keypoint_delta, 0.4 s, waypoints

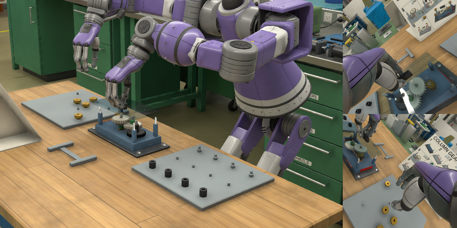R -265 499 1813, 0 100 0, -43 0 -90, 40, tips 15 19 124, 24 74 125, 6 74 126, -10 40 66. L -144 538 1565, 3 100 3, 82 -4 57, 6, tips 16 -36 124, 21 -58 125, 4 -57 125, -13 -55 121. Base. Camera 662, 0 34 94, 100 -1 0

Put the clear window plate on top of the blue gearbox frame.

R500500500499500496503500504t500500500i500500500m500500500r500500500 L499502499497500499508500507t500478491i499514494m500503499r501503499 B500500500
